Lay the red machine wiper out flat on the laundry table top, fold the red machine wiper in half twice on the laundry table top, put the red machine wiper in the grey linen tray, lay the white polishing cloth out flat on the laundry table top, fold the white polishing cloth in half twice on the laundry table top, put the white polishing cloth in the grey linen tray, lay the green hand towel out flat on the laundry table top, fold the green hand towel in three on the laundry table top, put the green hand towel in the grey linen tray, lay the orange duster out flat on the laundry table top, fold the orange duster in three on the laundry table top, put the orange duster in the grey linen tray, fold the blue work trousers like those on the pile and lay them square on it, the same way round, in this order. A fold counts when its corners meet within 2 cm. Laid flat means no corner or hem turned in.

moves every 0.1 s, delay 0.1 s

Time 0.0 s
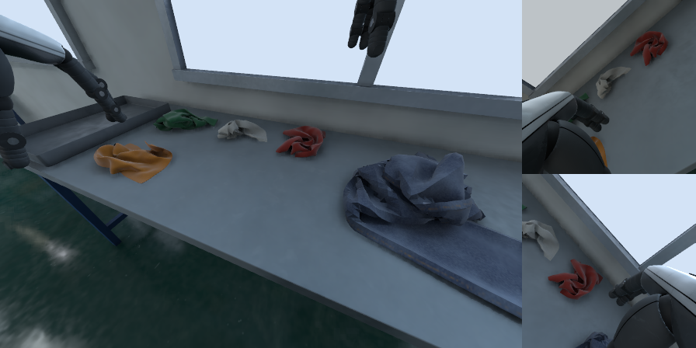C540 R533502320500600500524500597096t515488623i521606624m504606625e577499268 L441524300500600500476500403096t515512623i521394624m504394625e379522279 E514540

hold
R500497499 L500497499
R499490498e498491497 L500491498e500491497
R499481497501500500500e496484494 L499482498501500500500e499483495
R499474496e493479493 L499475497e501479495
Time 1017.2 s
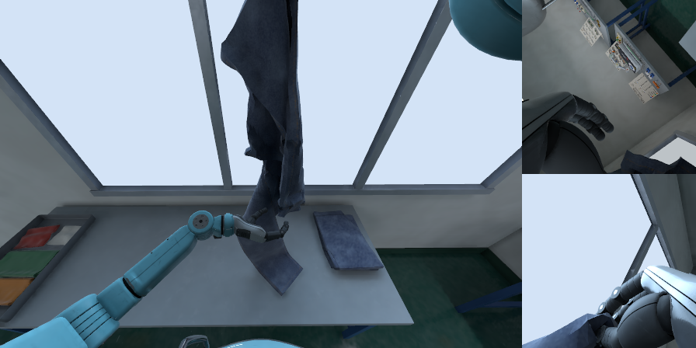C540 R508477359535561571550423540000t515540624i524553625m504552624e541488282 L510618335570517570429500571069t515496624i521412625m504411625e417605263 E500540

hold
hold
L499501501
hold
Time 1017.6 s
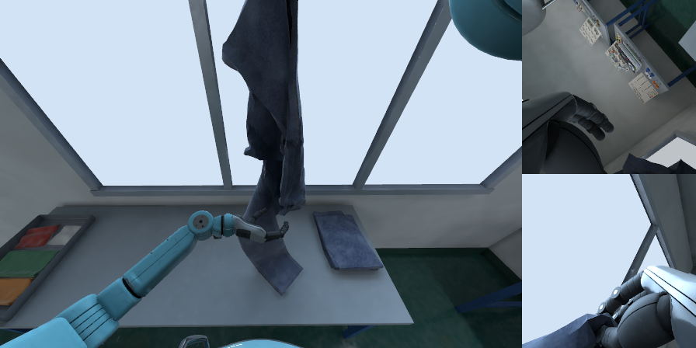C540 R508477359535561571550423540000t515540624i524553625m504552624e541488282 L510618335570518570429500571069t515496624i521412625m504411625e417605263 E500540

hold
hold
hold
hold
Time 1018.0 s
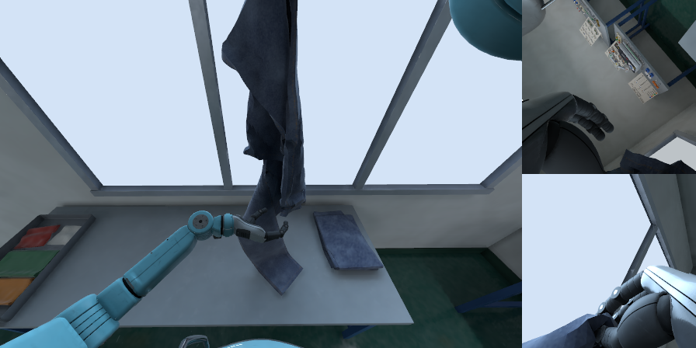C540 R508477359535560571550423540000t515540624i524553625m504552624e541488282 L510618335569518570429500571069t515496624i521412625m504411625e417605263 E500540

hold
hold
hold
hold
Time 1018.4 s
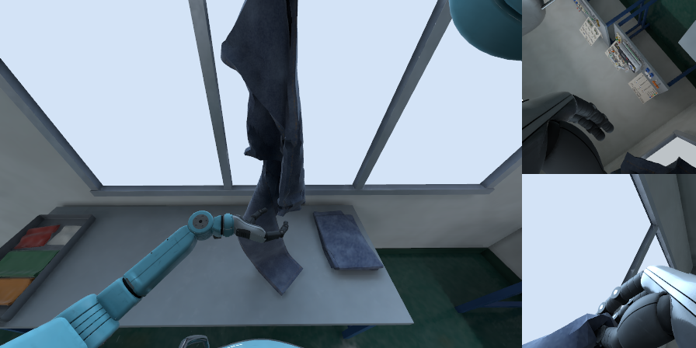C540 R508477359535561571550423540000t515540624i524553625m504552624e541488282 L510618335569518570429500571069t515496624i521412625m504411625e417605263 E500540

hold
hold
hold
hold
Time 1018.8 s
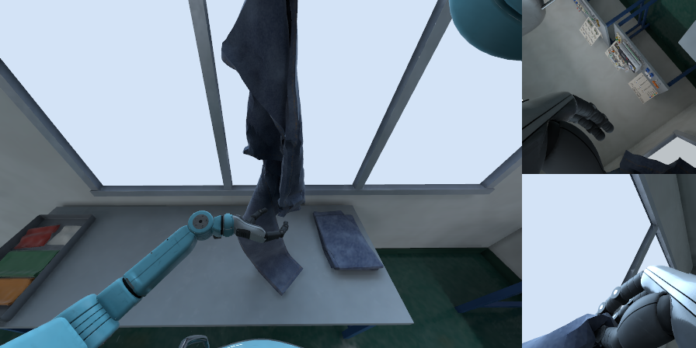C540 R508477359535561571550423540000t515540624i524553625m504552624e541488282 L510618335569518570429500571069t515496624i521412625m504411625e417605263 E500540

hold
hold
hold
hold
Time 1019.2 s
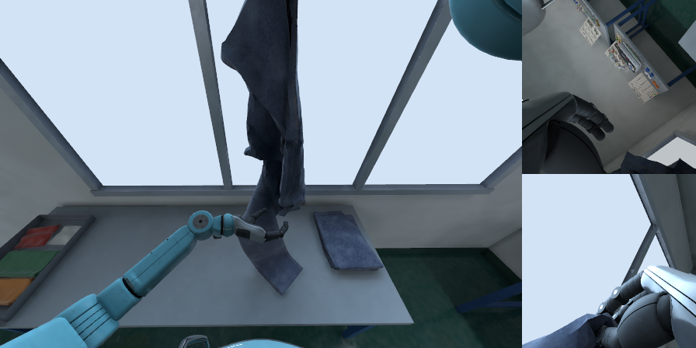C540 R508477359535561571550423540000t515540624i524553625m504552624e541488282 L510618335569518570429500571069t515496624i521412625m504411625e417605263 E500540

hold
hold
hold
hold
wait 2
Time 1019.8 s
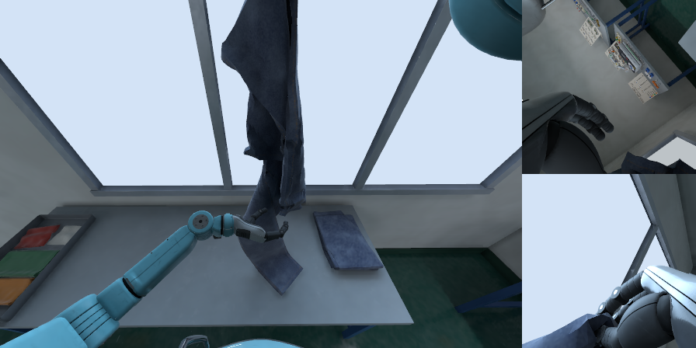C540 R508477359535561571550423540000t515540624i524553625m504552624e541488282 L510618335569518570429500571069t515496624i521412625m504411625e417605263 E500540

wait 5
L507500505501498499500t500499500m500501500
L514500511501496499500t500498500i500501500m500502500
L517499514501495499500t500496500i500504500
L517499513501494499500t500498500i500502500
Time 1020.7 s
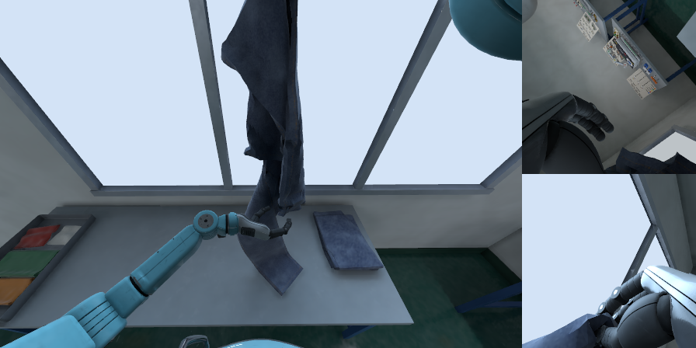C540 R508477359535561571550423540000t515540624i524553625m504552624e541488282 L514618339566516573426500567066t515494624i521413625m504413625e422606265 E500540

L516499512501494499500
L514499511501494499500
L509500507
hold
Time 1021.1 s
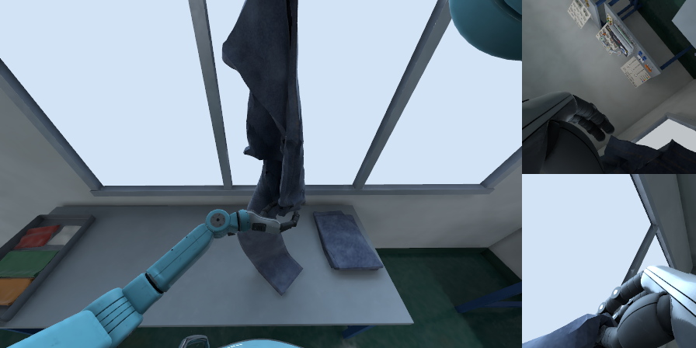C540 R508477359535561571550423540000t515540624i524553625m504552624e541488282 L520618344561514578421500562064t515493624i521414625m504413625e428606267 E500540

hold
Lt500498500i500504500m500503500
Lt500495500i500506500m500505500
Li500506500m500505500
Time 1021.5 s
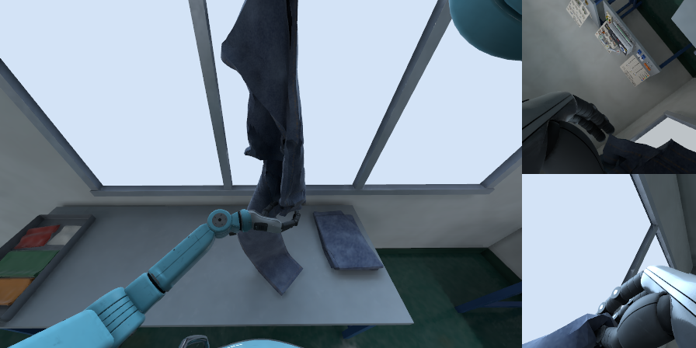C540 R508477359535561571550423540000t515540624i524553625m504552624e541488282 L520618344561514578421500562060t515491624i521417625m504415625e428606267 E500540

Lt500495500i500504500m500505500
Lt500496500m500505500
Li500502500m500501500
Lt500491499i499507499m500503499
L500499500t500499500i500501500m500501500
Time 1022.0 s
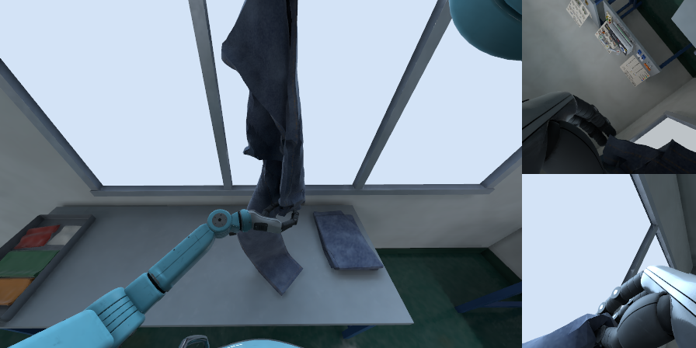C540 R508477359535561571550423540000t515540624i524553625m504552624e541488282 L520618344561514578421500562050t516486624i521421625m504421625e428606267 E500540

Lt500494500i500504500m500504500
Lt499500500i500501500m500501500
Lt500496500i500504500m500505500
Lt500496500i500504500m500505500
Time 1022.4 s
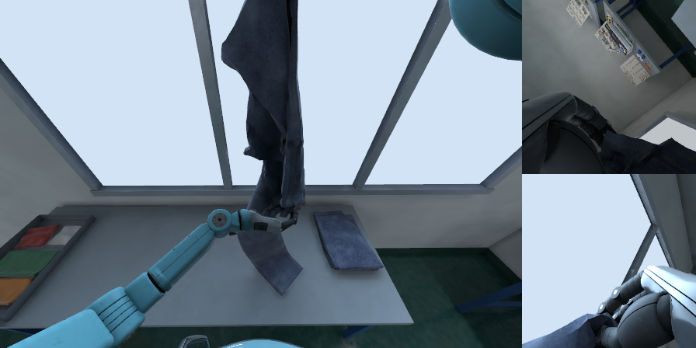C540 R508477359535561571550423540000t515540624i524553625m504552624e541488282 L520617344561514578421500562041t515481624i521426625m504424625e428606267 E500540

hold
Lt500496500m500501500
Lt501486497i500508499m500504499
Lt501479494i500513497m500507498
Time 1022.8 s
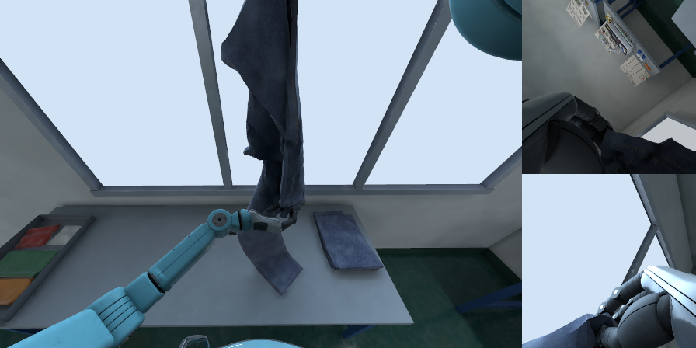C540 R508477359535561571550423540000t515540624i524553625m504552624e541488282 L520617344561514578421500562028t516473624i521432625m504429625e428606267 E500540

Lt501479494i499514497m500509498
Lt501483494i499512496m500509498
Lt501488496i500509497m500507499
Lt502488496i500510497m500506499
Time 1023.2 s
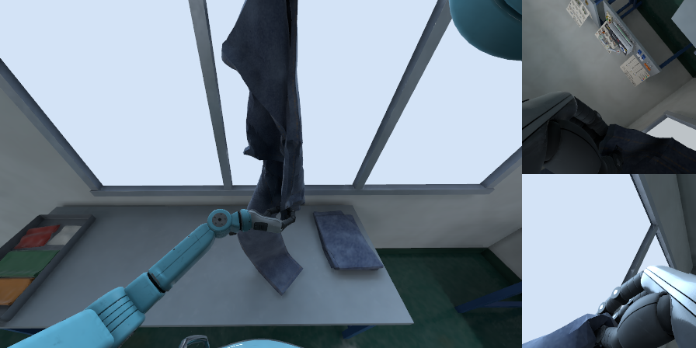C540 R508477359535561571550423540000t515540624i524553625m504552624e541488282 L520617344561514578421500562002t516457620i521442623m504439623e428606267 E500540

Lt502487495i500511496m500505499
Lt501486494i499513495m500506498
Lt501485493i499514495m500506498
Li499515495m500506498
Lm500506498
Lt502484493i499515494m500506498
Lt502483493i499515494m501507498
Li499516494
Lt502482492
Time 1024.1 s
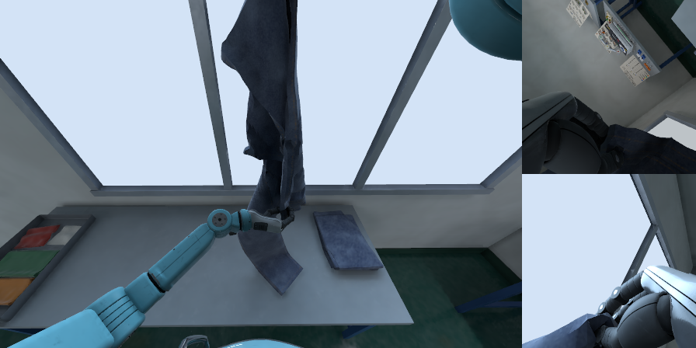C540 R508477359535561571550423540000t515540624i524553625m504552624e541488282 L520617344561514578421500562000t516457621i520442624m504442624e428606267 E500540

Li500517494m500507497
Lt502481492i500517493m500508497
Lt502481491
Lt502480491i499517493
Li499518493
L500500499m500508496
Lt502479490i499518492
Lm500508496
L500499499
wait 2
